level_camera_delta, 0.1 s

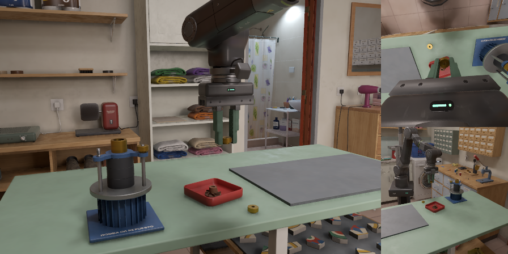R 76 135 689, 0 100 0, -94 0 -34, 23. Camera 318, 0 16 99, 100 1 0

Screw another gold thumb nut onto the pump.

R470474492500500500495
